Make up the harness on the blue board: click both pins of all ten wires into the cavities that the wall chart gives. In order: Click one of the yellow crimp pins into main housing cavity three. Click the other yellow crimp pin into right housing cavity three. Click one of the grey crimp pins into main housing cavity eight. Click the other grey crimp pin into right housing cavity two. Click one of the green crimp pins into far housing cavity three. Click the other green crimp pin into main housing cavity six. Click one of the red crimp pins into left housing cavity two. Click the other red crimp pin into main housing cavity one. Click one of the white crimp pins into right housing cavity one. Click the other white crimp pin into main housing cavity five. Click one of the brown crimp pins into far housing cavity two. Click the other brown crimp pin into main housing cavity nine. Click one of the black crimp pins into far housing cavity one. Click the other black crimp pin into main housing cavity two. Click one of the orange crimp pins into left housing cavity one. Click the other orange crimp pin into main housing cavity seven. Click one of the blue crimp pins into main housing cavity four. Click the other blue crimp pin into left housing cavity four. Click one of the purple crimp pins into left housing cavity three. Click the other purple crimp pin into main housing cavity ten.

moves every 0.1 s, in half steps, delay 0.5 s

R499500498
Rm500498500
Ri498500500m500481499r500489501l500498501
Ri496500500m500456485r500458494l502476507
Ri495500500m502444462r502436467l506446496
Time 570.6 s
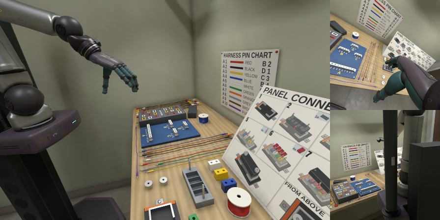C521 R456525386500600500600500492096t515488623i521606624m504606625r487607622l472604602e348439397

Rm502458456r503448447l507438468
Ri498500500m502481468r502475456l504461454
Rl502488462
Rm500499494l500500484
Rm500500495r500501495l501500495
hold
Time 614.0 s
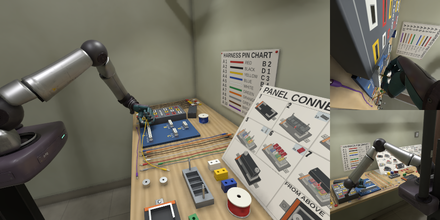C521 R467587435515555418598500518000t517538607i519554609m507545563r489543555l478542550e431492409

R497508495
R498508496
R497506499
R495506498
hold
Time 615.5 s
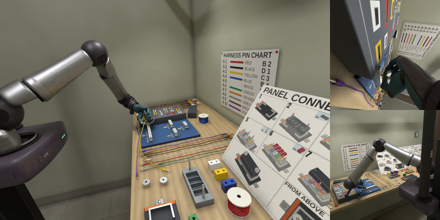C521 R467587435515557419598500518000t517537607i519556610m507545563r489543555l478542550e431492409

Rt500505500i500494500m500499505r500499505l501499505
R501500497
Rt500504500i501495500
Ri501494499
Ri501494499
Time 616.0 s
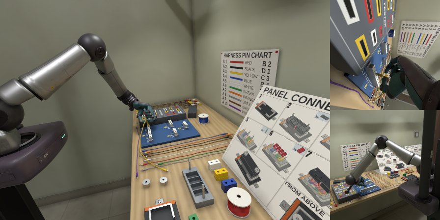C521 R468583433514561422598500518005t517533607i518562608m507544570r490541562l478540556e432487404

Rt500501499
Rt500502500i500495499
Rt500504500
R496502497
R496506497t500505499i501496498
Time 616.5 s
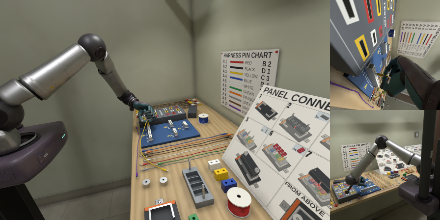C521 R468584433514561422598500518000t517538607i519554608m507543574r490540566l479539560e432487404

R496512497t501506496i501493495m500500499r500500499l500500499
R495518498t501504497i501495496m500500498r500500498l500500498
R492522497t501504497i501494496m500500497r500500497
R492524497t501505498l501501498
R491524495501500502500t502506498i501493497m500500498r500500498
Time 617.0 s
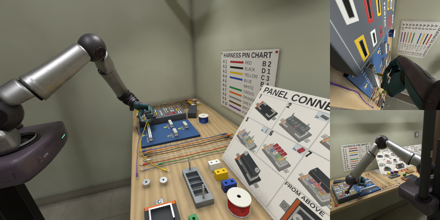C521 R468584433514561422598500518000t517539607i519551609m507543574r490540566l479539560e432487404

R491520495i501492496m500501498l500501498
Rt503507497r500501498
Ri501490494m500500498
R490514502t504507498
R493514503t504508498r500500499l501500499
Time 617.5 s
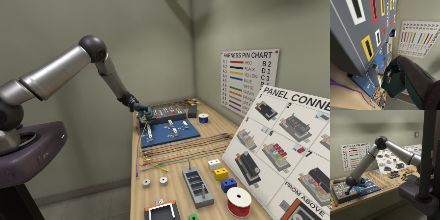C521 R468586433514561422598500518000t516539605i519551608m507543571r490540563l479540557e433488405

R496510500i500488492m500500499
R499510498
R501510497t506509497i502487491m500501499r500501499l500500499
hold
hold
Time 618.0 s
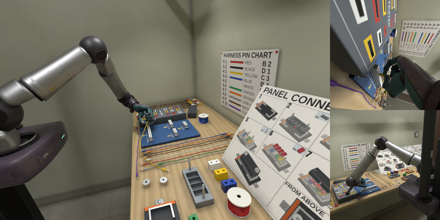C521 R468587433514562423598500517000t513541603i521552609m507543568r490541561l478540555e433489405

Rt507511496i503486490m500500499r500500499
hold
hold
Rt507512495i503485489m500500499r500501498l500501499
hold
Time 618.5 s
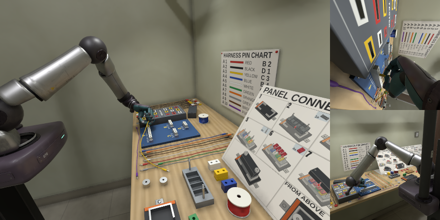C521 R468587434514562423598500518000t512541603i519552609m507544567r490542560l478540554e433489405

Rt507513494i503484488m500500498l500501499
hold
hold
Rt508513494i504484487r500500499l501500499
hold
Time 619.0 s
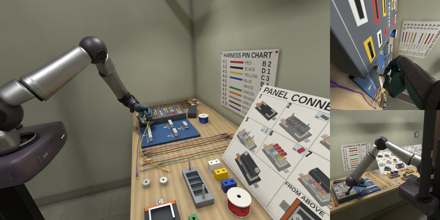C521 R468587433514562423598500518000t512541603i519551608m507544566r490542558l478541553e433489405

Rt508514493i504483486m500501499l500500499
hold
hold
hold
hold
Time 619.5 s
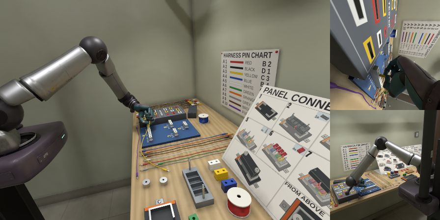C521 R468587434514562423598500518000t512543603i519550608m507544564r490543557l478541552e433489405

hold
hold
hold
hold
hold
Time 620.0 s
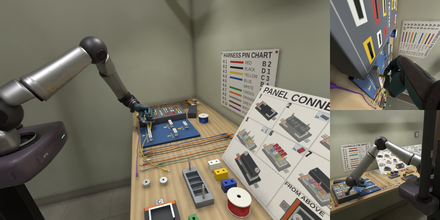C521 R468587433514562423598500518000t511543603i519550608m507545563r490543557l478541552e433489405

hold
hold
hold
hold
hold
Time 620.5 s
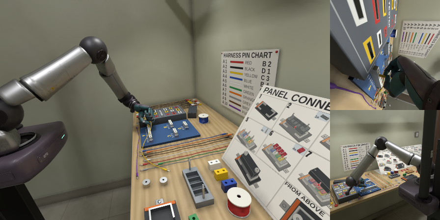C521 R468587433514562423598500518000t511543603i519550608m507545563r490543557l478541552e433489405

hold
hold
hold
hold
hold
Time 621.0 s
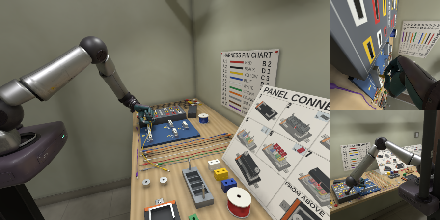C521 R468587433514562423598500518000t511543603i519550607m507545563r490543557l478541552e433489405

hold
hold
hold
hold
hold
